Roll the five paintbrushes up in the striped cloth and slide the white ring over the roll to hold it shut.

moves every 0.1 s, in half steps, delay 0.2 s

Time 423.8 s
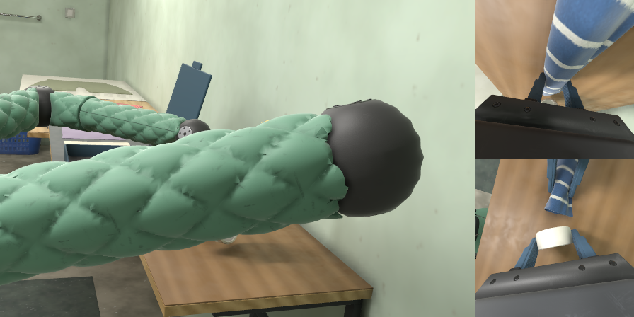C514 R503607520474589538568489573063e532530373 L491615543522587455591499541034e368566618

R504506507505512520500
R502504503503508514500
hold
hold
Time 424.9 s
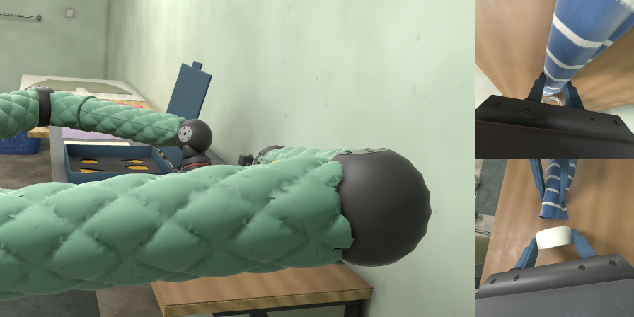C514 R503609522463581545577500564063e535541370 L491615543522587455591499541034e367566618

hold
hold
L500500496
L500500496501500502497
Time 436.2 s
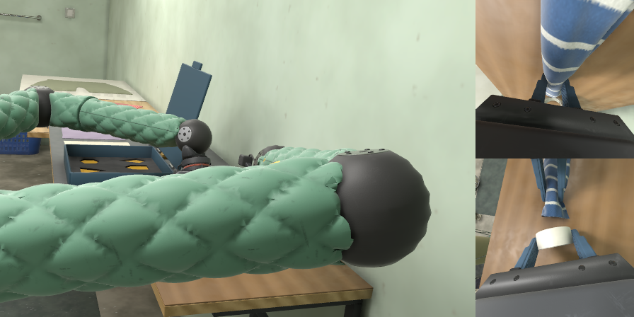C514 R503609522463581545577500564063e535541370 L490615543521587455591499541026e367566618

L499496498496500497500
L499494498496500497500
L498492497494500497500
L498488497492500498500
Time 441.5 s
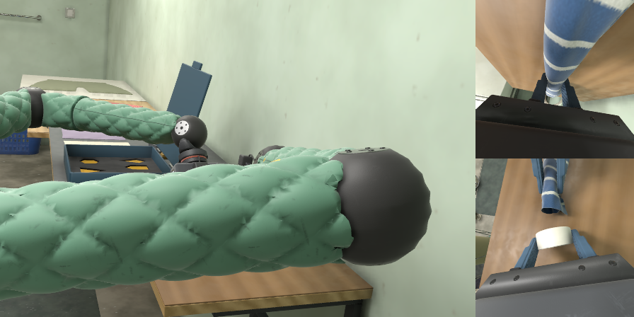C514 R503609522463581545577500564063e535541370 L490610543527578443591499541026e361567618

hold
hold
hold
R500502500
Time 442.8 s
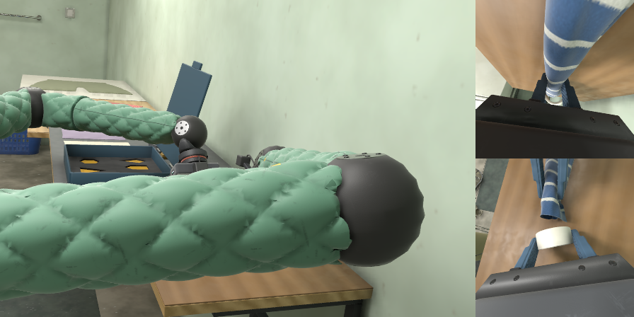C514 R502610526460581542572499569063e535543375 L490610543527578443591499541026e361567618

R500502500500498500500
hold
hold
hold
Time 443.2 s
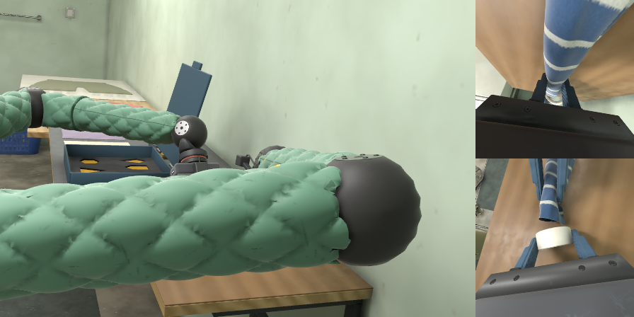C514 R502611528459581541571500570063e535544377 L490610543527578443591499541026e361567618

hold
hold
hold
hold
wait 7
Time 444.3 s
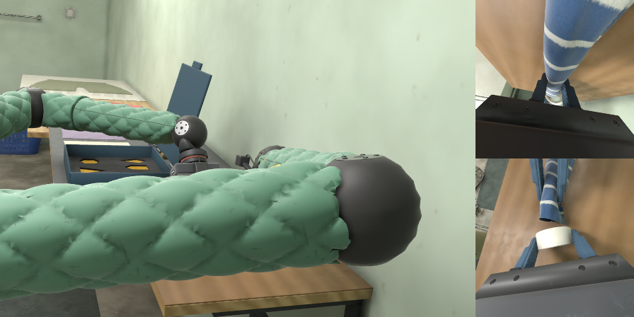C514 R502611528459581541571500570063e535544377 L490610543527578443591499541026e361567618

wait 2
R499500498500498500500 L501498497499500498500
R500500500500494500500
R499500503500490500500 L499498498497500499500
R500498504501488502500 L499496498497500499500
R502498503500488500500 L499494498496500497500
R502498503502488499500
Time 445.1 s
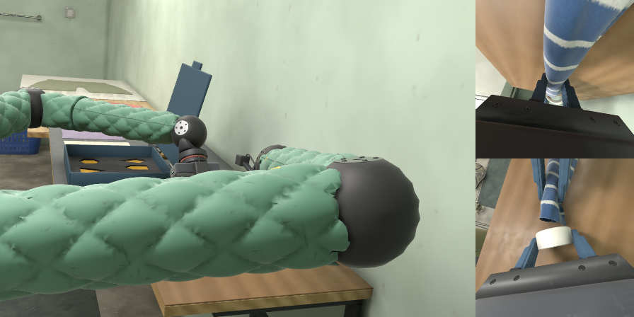C514 R502611528458581540568500573063e536545378 L490610543527577443591499541026e361567618

R498498505502490499500 L500496496
R497500506500494500500
R497500506500494500500
R497502506500494500500
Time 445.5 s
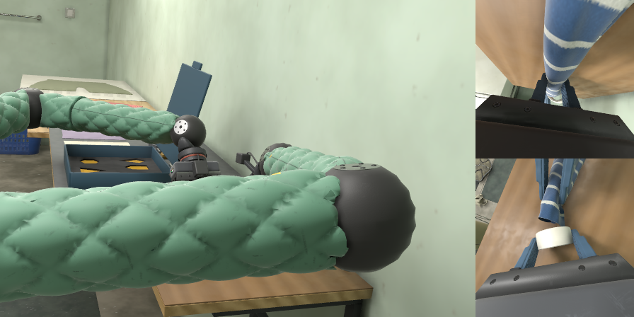C514 R502610530454581536561499579063e536547381 L490609544528576441591499541026e360568618

R496500505500496500500
R496500505500498500500
hold
hold
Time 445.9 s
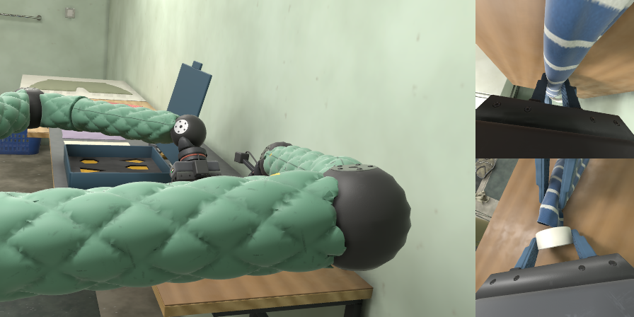C514 R502610532453581534558500581063e536548384 L490609544528576441591499541026e360568618

hold
hold
L498500497
hold
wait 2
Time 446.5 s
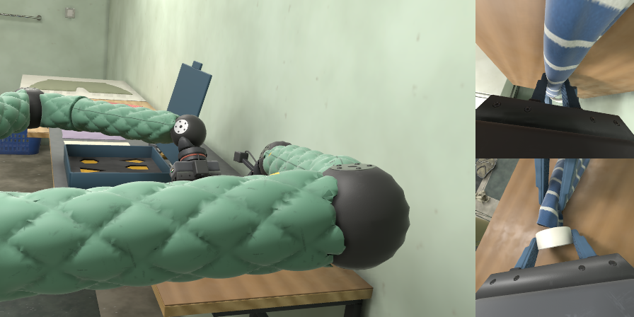C514 R501610532453581534558500581063e536548385 L490608543528576441591499541026e360568618

hold
hold
hold
hold
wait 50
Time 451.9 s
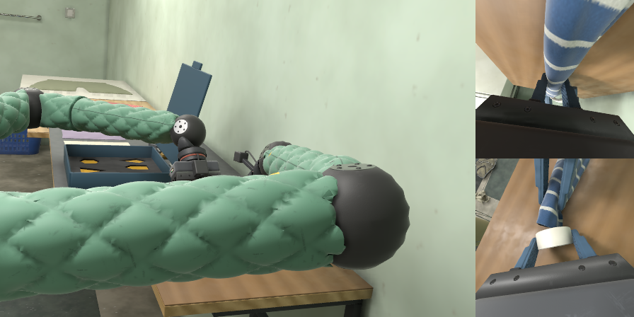C514 R501610532453581534558500581063e536548385 L490608543528576441591499541026e360568618

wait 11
R498498497
R498496497
R499494498
R497496499
R495496498
R495498498
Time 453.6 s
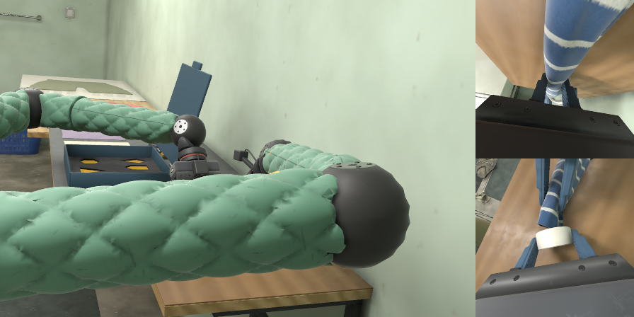C514 R501609532453581534558500581063e536548385 L490608543528576441591499541026e360568618

R494498497500502500500
R491500496500504500500
R491500496500506500500
R491502496500506500500
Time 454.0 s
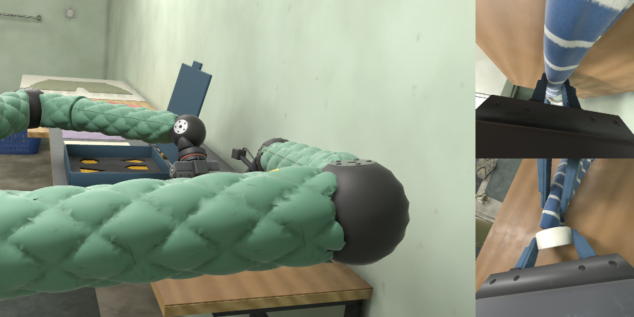C514 R500609532453581534559500581063e536547385 L490609544528576441591499541026e360568618

R493502495500506500500
R493502495502508499500
R493500495502508499500
R491500496500508500500
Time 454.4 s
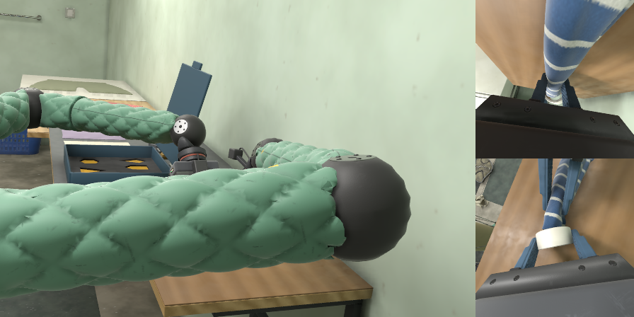C514 R498609532455581537563500578063e535546384 L490608544528576441591499541026e360568618

R494502497500510500500
R495504496500510500500
R495504496501510502500
R495506496501510502500
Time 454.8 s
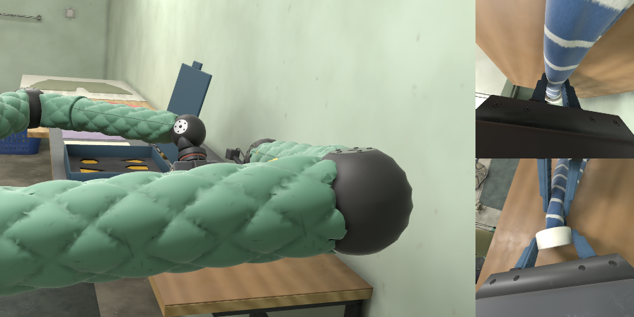C514 R497609532457581539567499574063e535543383 L490608543528576441591499541026e360568618

R497506495500510500500
R499504494500508500500
R500502496500508500500
R501504497500506500500
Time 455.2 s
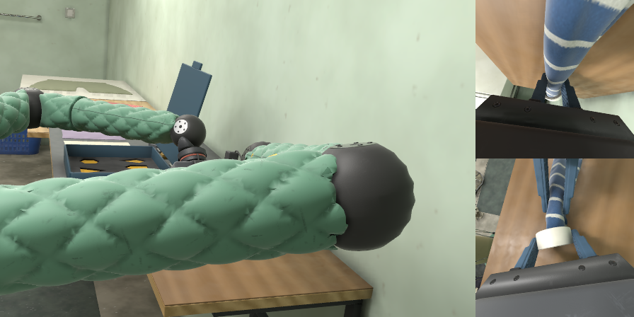C514 R496610531460581543573500568063e535541381 L490609543528576441591499541026e360568618

R499502498
R498502497500502500500
hold
hold
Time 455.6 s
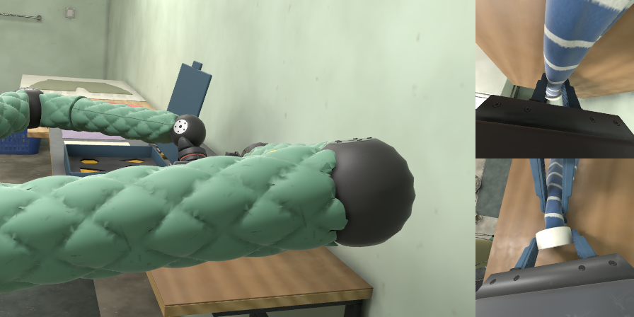C514 R496610532462581544575500566063e535540381 L490608544528576441591499541026e360568618

hold
hold
hold
hold
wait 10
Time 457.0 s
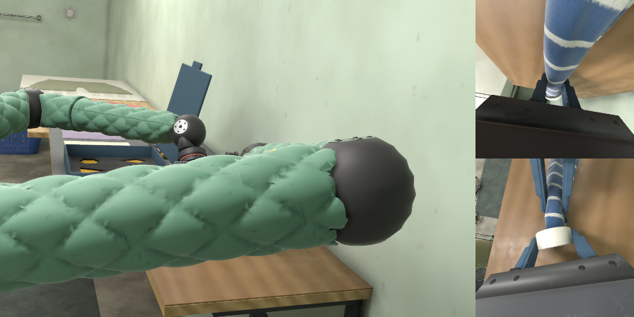C514 R496611531462581544576500565063e534540381 L490608543528576441591499541026e360568618

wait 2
R501502497500502500500
R500504500500506500500
R498504501502508499500
R497502502502508499500
R497500502500508500500
R495500503500508500500
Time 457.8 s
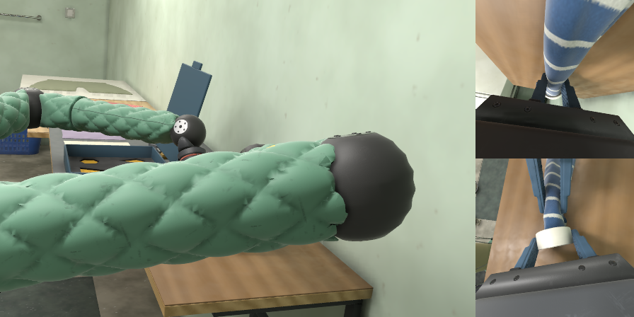C514 R496611532464581546578500563063e534539381 L490609543528576441591499541026e360568618

R496500505500508500500
R496500505500508500500
R495500503500510500500
R493498504500510500500
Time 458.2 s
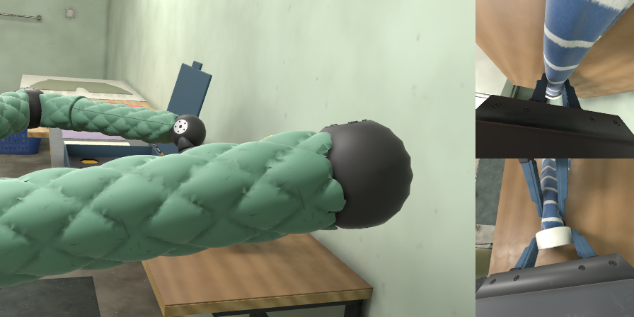C514 R495611533467581548582500557063e533536382 L490608544528576441591499541026e360568618

R496496505500508500500
R497498506502506499500
R497498506502508499500
R496498505500508500500
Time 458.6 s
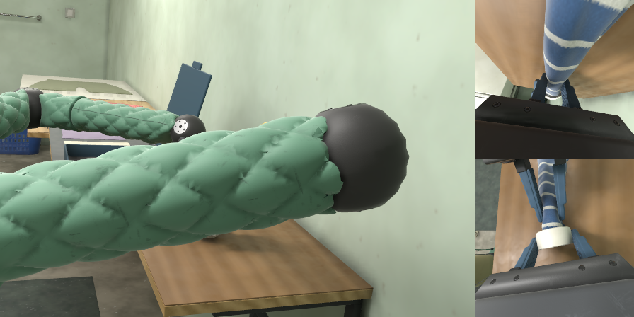C514 R494610535470581550586500552063e532532384 L490608544528576441591499541026e360568618

R496496505500508500500
R497498504500506500500
R497498504499504498500
hold
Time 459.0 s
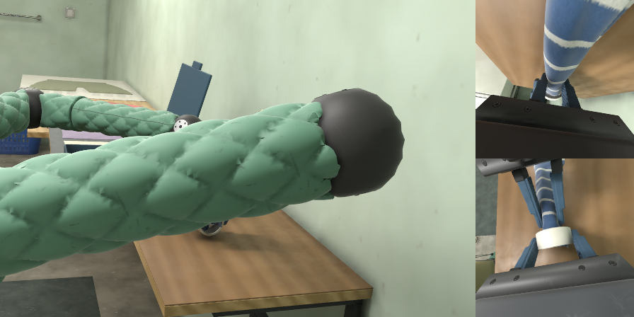C514 R493610537473581552588500547063e531528385 L490609543528576441591499541026e360568618

R499500498500502500500
hold
hold
hold
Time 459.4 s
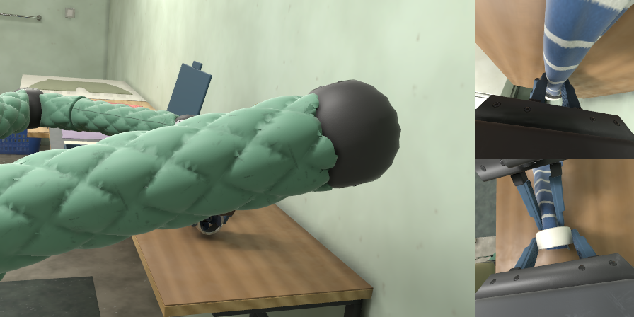C514 R493610538474581552589500545063e530526387 L490609544528576441591499541026e360568618

hold
hold
hold
hold
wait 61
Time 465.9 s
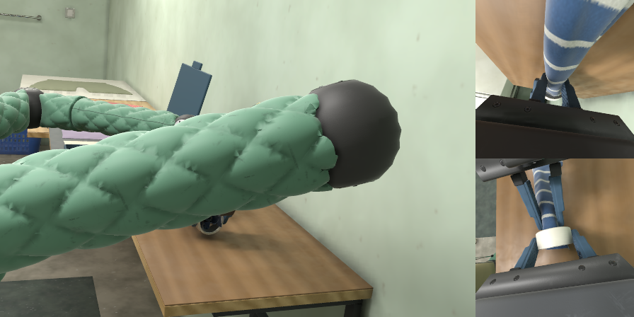C514 R493610538474581552589500545063e530526387 L490608543528576441591499541026e360568618

hold
hold
hold
hold
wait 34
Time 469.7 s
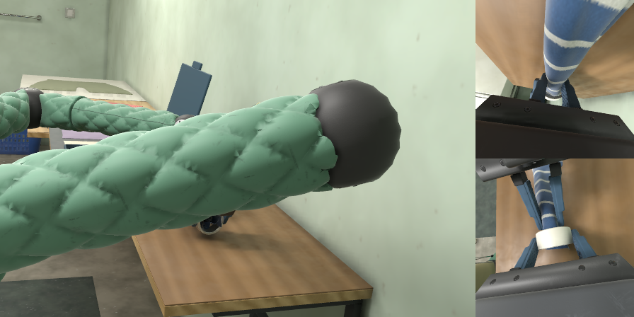C514 R493610538474581552589500545063e530526387 L490608543528576441591499541026e360568618

hold
hold
R501500497505500502500
R499502498509498504500
R499502498514496508500
